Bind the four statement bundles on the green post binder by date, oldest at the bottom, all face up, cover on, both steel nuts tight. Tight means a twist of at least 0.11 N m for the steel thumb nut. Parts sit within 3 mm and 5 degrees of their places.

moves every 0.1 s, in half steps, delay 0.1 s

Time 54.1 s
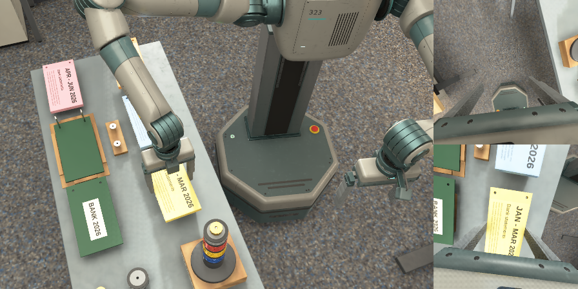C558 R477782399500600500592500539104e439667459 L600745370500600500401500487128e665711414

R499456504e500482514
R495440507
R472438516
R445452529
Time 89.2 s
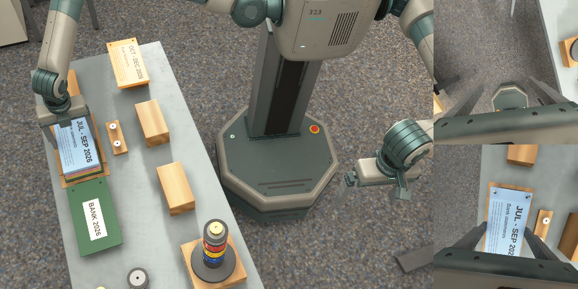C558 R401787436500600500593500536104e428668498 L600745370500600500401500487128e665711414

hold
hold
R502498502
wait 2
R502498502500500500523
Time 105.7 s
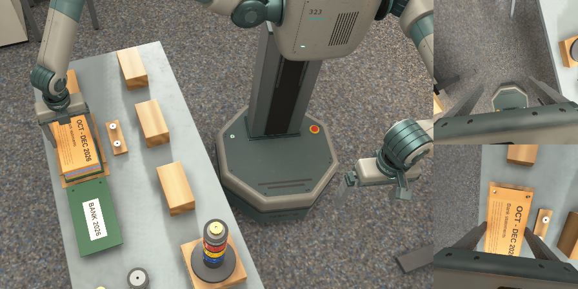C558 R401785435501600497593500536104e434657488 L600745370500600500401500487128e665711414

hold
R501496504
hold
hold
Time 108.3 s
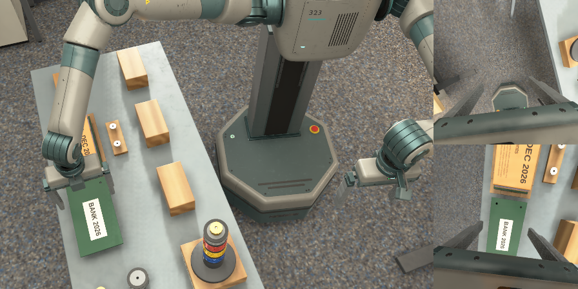C558 R421781382500600501593499536127e444665451 L600745370500600500401500487128e665711414

R511538476
R505532491
R502518498
hold
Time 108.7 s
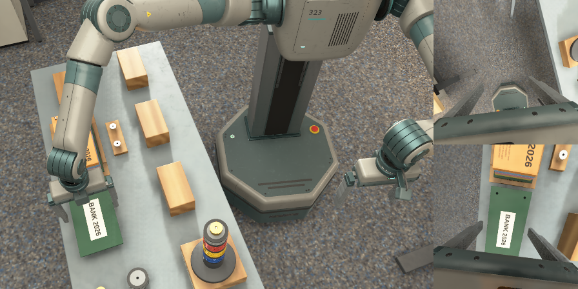C558 R423787377500600501593499536127e445671445 L600745370500600500401500487128e665711414

R502500502
hold
hold
R503508504
R503518506
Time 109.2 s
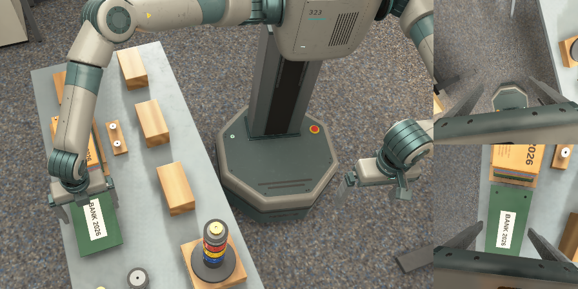C558 R423787377500600500593500536127e445672445 L600745370500600500401500487128e665711414

R503526508
R503526506
R503518506
hold
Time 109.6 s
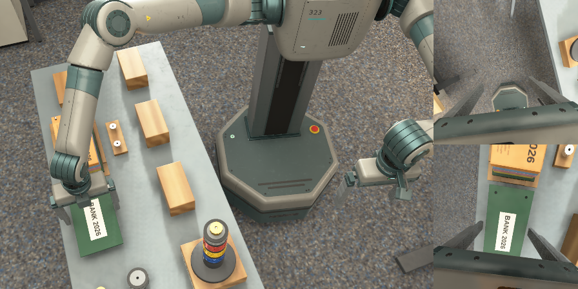C558 R423791377500600500593500536127e445674444 L600745370500600500401500487128e665711414

hold
R502498502500502500460
R502496502500502500460
R502496502500500500460
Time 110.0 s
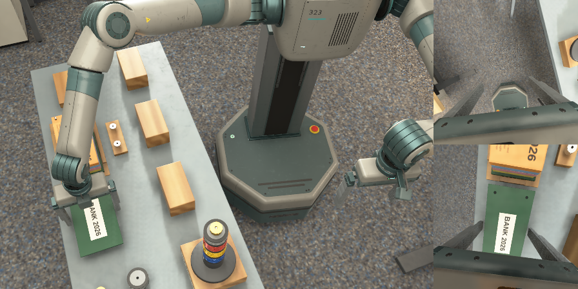C558 R423793378500600500593500536127e445675444 L600745370500600500401500487128e665711414

R502496502498500500490
R503496504498500500490
R503496504500500500490
hold
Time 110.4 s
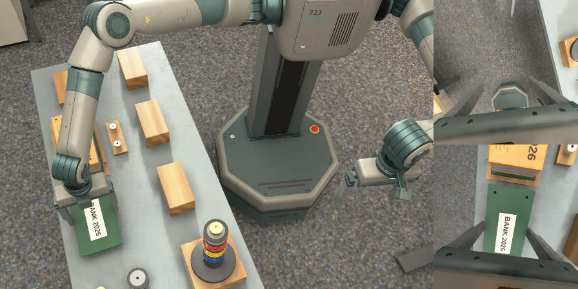C558 R423793378500600500593500536116e445675444 L600745370500600500401500487128e665711414

hold
hold
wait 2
R500488502
R502476502
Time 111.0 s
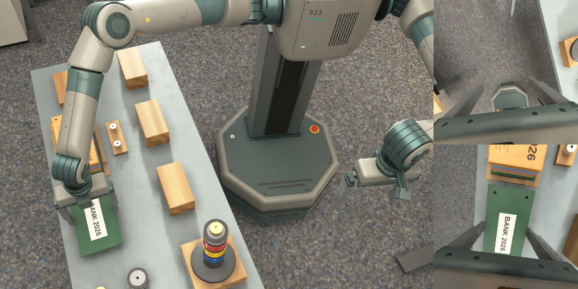C558 R424793378500600500593499536116e445675444 L600745370500600500401500487128e665711414

R502456502e508478501
R504436501
R501416506
R496412517
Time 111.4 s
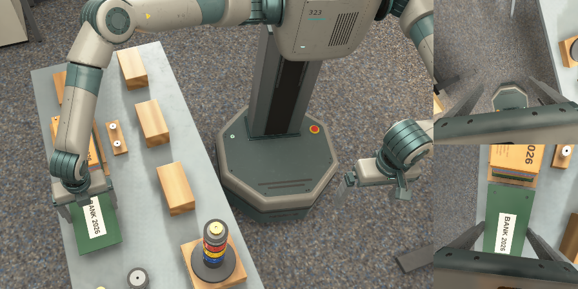C558 R424788377501600500593500536116e445672446 L600745370500600500401500487128e665711414

R486430544
R476458574e480468561
R467482597
R462492608
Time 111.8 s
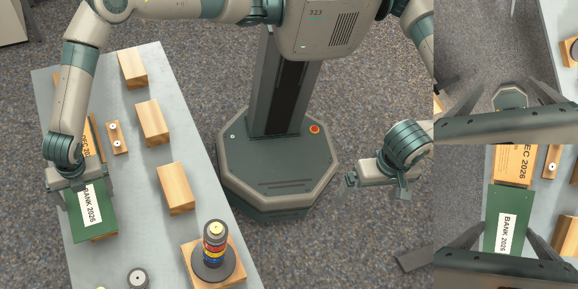C558 R422776383500600500593500536116e443664454 L600745370500600500401500487128e665711414

R460496610e472482578
R458496611
R459498612
R459498612e485482571
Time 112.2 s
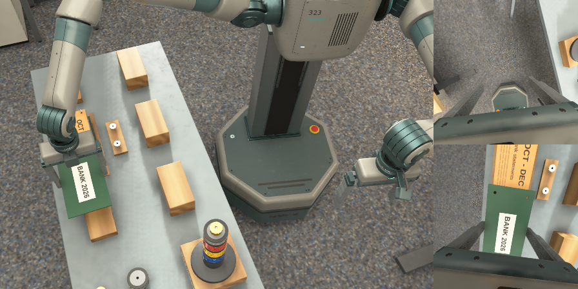C558 R415776400501600499593500536116e438660468 L600745370500600500401500487128e665712414

R459500614
R461498612
R463498612e494482561
R464500608
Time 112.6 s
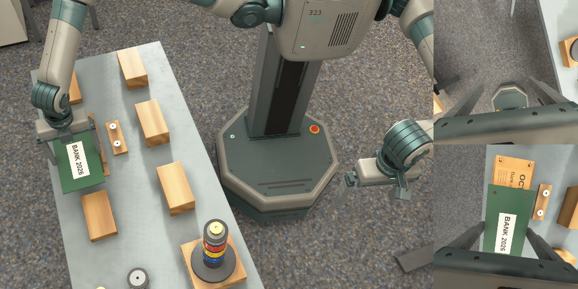C558 R408776418501600499593500536116e436657481 L600745370500600500401500487128e665712414

R468506593
R475514572
R484518547
R494518527
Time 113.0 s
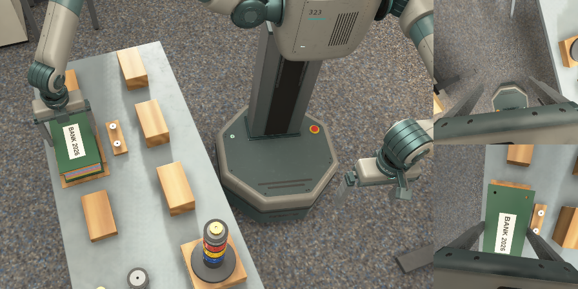C558 R402777433501600500593500536116e435655490 L600745370500600500401500487128e665712414

R500512512
hold
hold
hold
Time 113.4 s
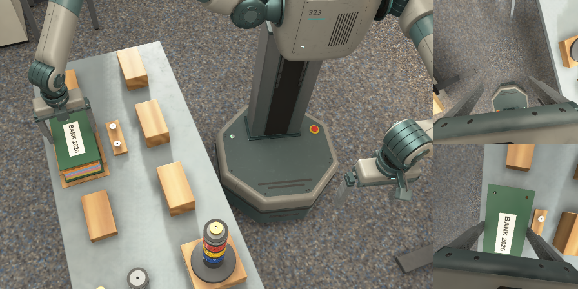C558 R401780436501600500593499536116e434656491 L600745370500600500401500487128e665712414

R500498502
R498498500
R498500500
R500502500
R500504502
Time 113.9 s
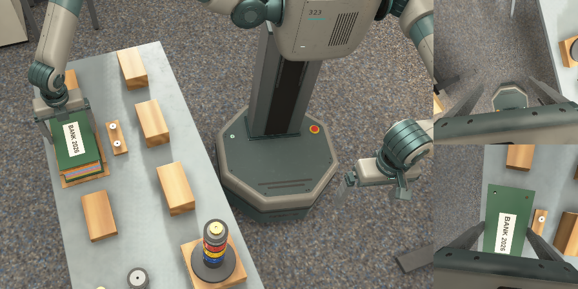C558 R401780436501600500593499536116e434656491 L600745370500600500401500487128e665712414

R500506502
R500508502
R500508502
Re498504488
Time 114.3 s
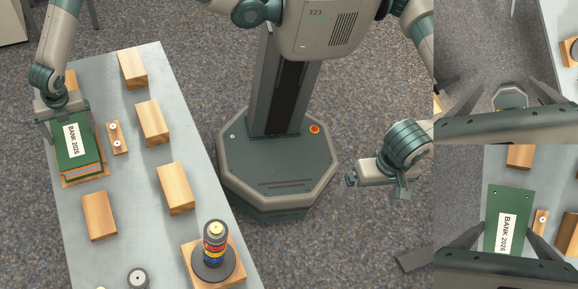C558 R401782436501600500593499536116e434657491 L600745370500600500401500487128e665712414

hold
R502498502
hold
hold
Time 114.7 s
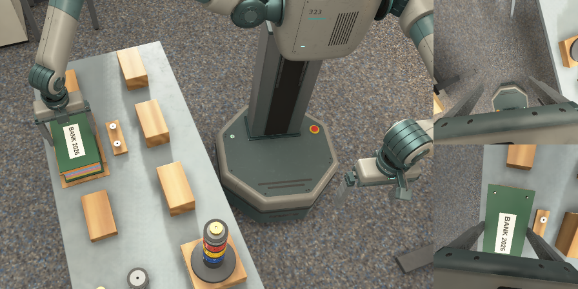C558 R400783436501600500593499536116e434657490 L600745370500600500401500487128e665711414

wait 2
R504500503
R504502503
hold
R502502502
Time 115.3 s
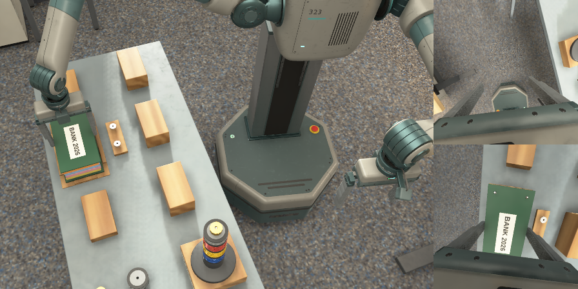C558 R401783436500600500593500536116e434657490 L600745370500600500401500487128e665711414

R502504502
R500504502
R500502502
hold
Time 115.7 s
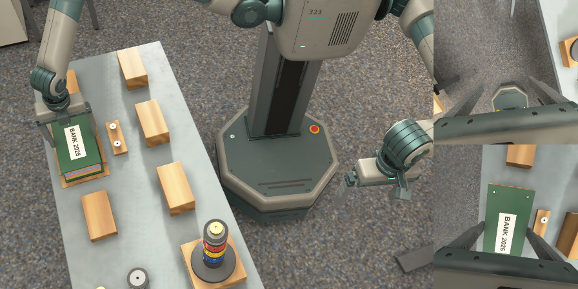C558 R401785436501600500593499536116e433658489 L600745370500600500401500487128e665711414

hold
R502498502500500500514
hold
hold
hold
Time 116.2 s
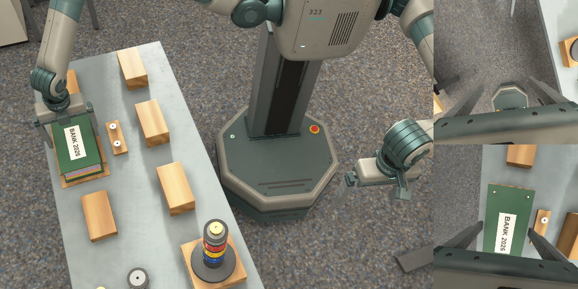C558 R401785436500600500593500536128e433658489 L600745370500600500401500487128e665711414

R502496502
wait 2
R500494502
R500490502
R500482502
R502474502500498500500
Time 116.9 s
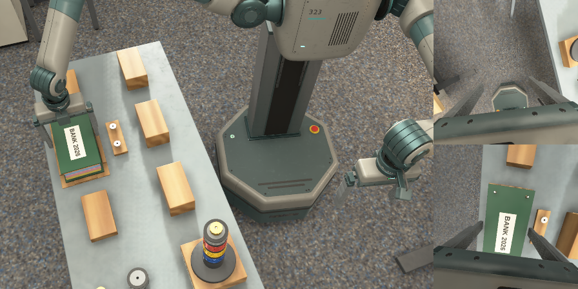C558 R401784436501600500593499536128e433658489 L600745370500600500401500487128e665711414

R503466504500486500500
R504462503500472500492
R507464509500460500500
R514470512498454500483
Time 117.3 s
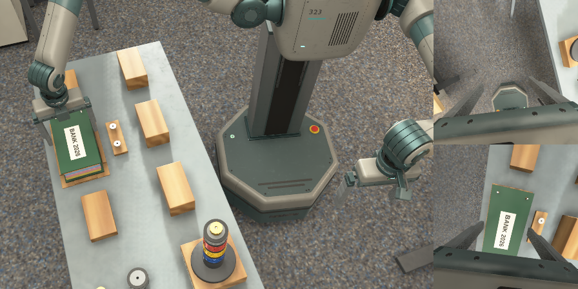C558 R401779436500600500590499544120e434656491 L600745370500600500401500487128e665711414

R520478517500452500500e503490524
R527486523500450500488
R529492524500450500500
R534496528500450500488
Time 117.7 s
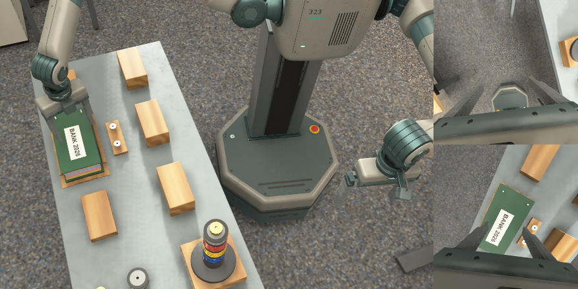C558 R404776439500600500574500567095e435654496 L600745370500600500401500487128e665711414

R536498527500450500500
R538498527500450500487e505492522
R538498527500450500500
R538498527500450500488
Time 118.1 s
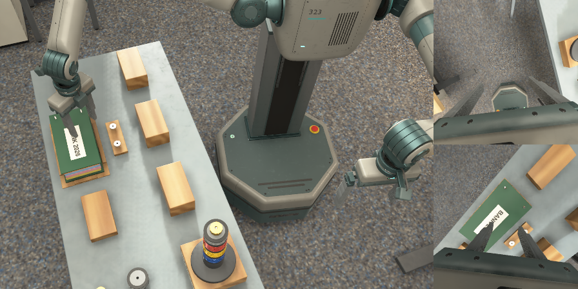C558 R409776443500600500553500585070e435652501 L600745370500600500401500487128e665711414

R538496529500448500500
R536496529500450500488
R536496529500450500500
R538498529500450500500e503496522
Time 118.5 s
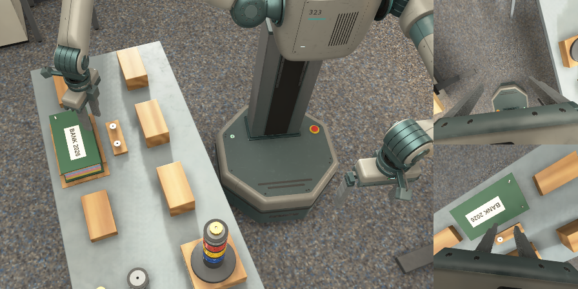C558 R415776447500600500526500597046e436651506 L600745370500600500401500487128e665711414

R538498529500450498500
R536498527500448500500
R534500528500450500500
R534504526500450500500
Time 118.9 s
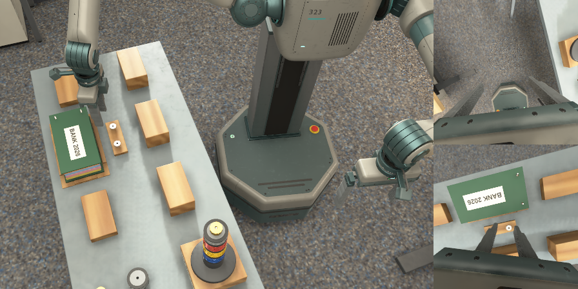C558 R421776451500600500497500600046e437650511 L600745370500600500401500487128e665711414

R527510523500450500500e498506512
R522518517500450498500
R514526512500450500500
R509534507500450500500
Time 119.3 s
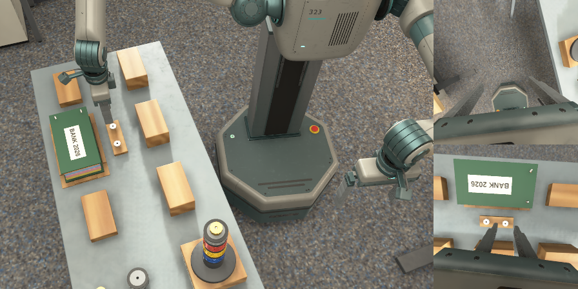C558 R425778454500600500469500595046e437650514 L600745370500600500401500487128e665711414

R504538503500452500500
R504538503500456500500
R502534502500468500500
R502530502
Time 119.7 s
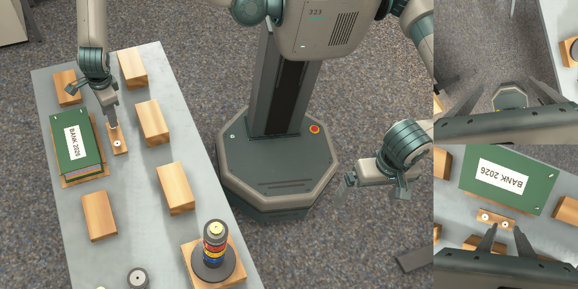C558 R426785455500600500445500584046e435655514 L600745370500600500401500487128e665711414

R502522502
R502516502
hold
hold
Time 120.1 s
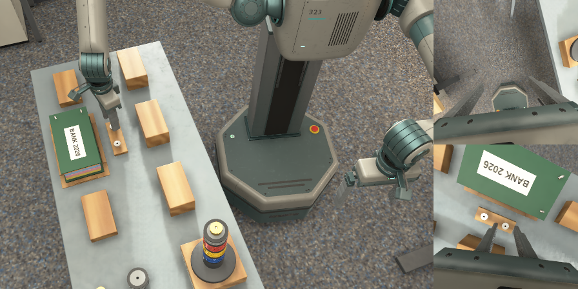C558 R426789455500600500441500581046e433658512 L600745370500600500401500487128e665711414

hold
hold
R502508502500500500493
R502518500500500500486
R502526500
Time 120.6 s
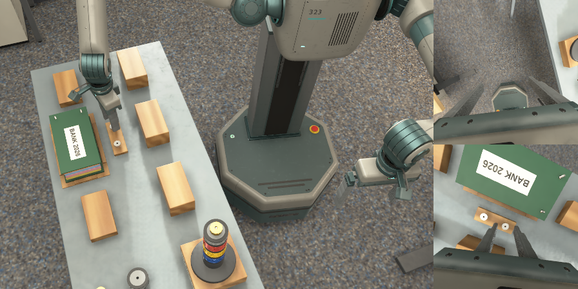C558 R426790455500600500441500581033e433658512 L600745370500600500401500487128e665711414

R502528500
R502520500
R502510502
hold
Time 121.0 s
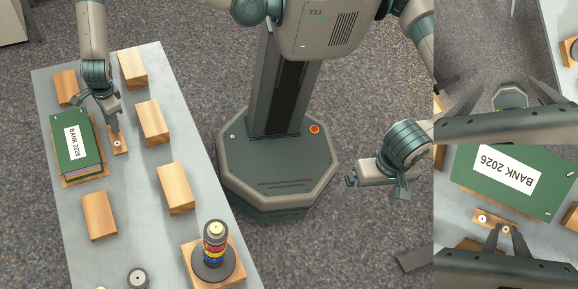C558 R426794454500600500441500581032e431661510 L600745370500600500401500487128e665711414

R502498502500500500468
R502498502
hold
hold
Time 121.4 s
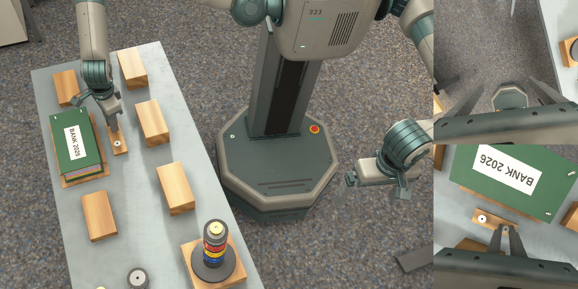C558 R426794454500600500441500581018e431661509 L600745370500600500401500487128e665711414

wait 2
R502490502
R503480504
R501462504
R501444504
R500424502e524460527
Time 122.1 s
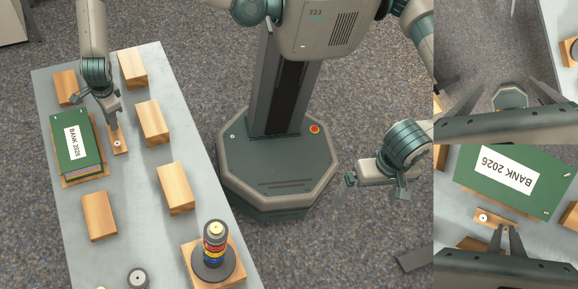C558 R426791455500600500441500581018e432660511 L600745370500600500401500487128e665711414

R498414502
R485418506
R469434512
R444458520
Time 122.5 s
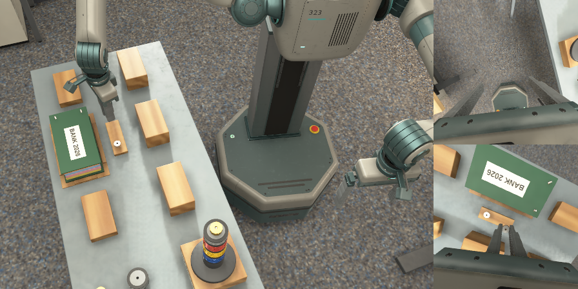C558 R425778455500600500441500581018e436653516 L600745370500600500401500487128e665712414

R425478524
R411492526
R409498526498500502500e487524512
R420504523
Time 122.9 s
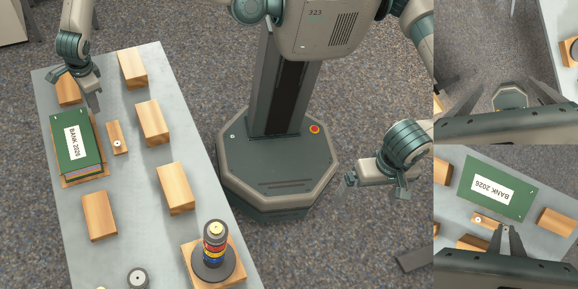C558 R412775458501600500441500581018e436654521 L600745370500600500401500487128e664712414

R438510518
R461514511
R479514507
hold
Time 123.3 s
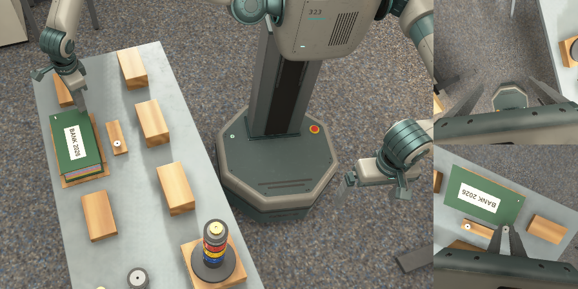C558 R403777461500600500441501581018e434658523 L600745370500600500401500487128e665712414

hold
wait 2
R500500502
R500502502
R500504502
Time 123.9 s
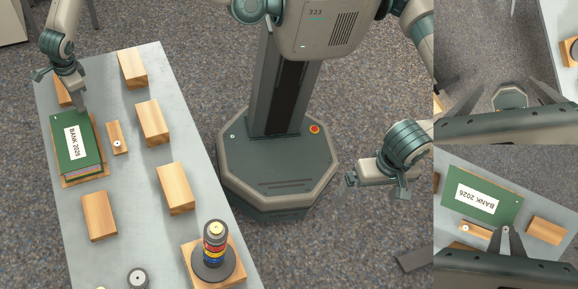C558 R402778461500600500441500581018e434659522 L600745370500600500401500487128e665712414

R502504502
R502506502
R502506502
hold
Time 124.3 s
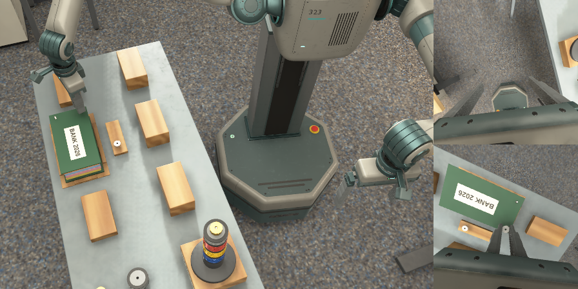C558 R402779461500600500441500581018e433659522 L600745370500600500401500487128e665712414

R501500504
hold
hold
hold
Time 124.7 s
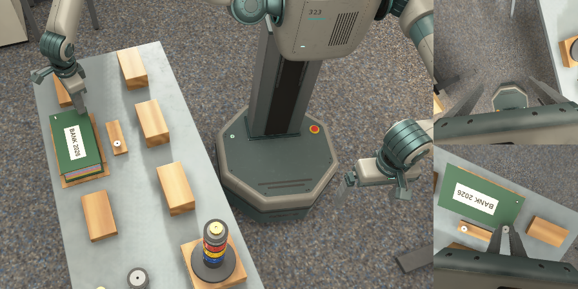C558 R402780461500600499441500581018e433660522 L600745370500600500401500487128e665712414

R502500502
R502502502
hold
R502502502
hold
R502500502
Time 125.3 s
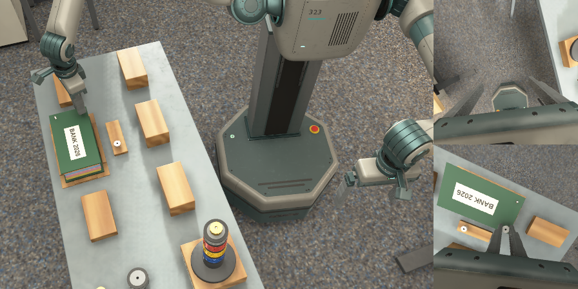C558 R402780461500600500441500581018e433660521 L600745370500600500401500487128e665712414

hold
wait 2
R500500502
R500502502
hold
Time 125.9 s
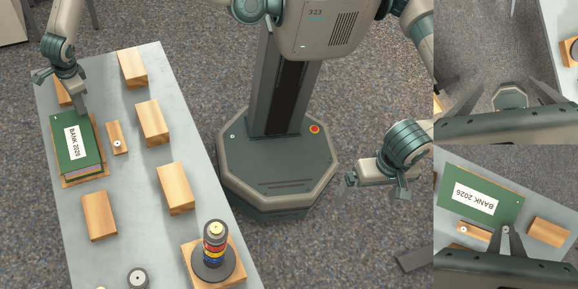C558 R402781461500600500441500581018e433660521 L600745370500600500401500487128e665712414

hold
R502500502500546500504
R502500502500590500500e505478465
R503500504500626500500
R501500504500638500500e511464446
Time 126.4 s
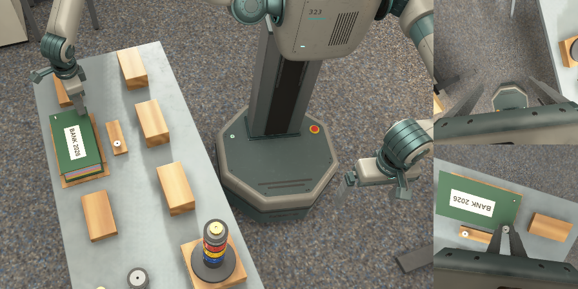C558 R402781461500600500458500591019e433659520 L600745370500600500401500487128e665711414

R501500504500644500500
R501500504500644500500e514466438
R502500502500646500500
R502500502500644500500e517468431
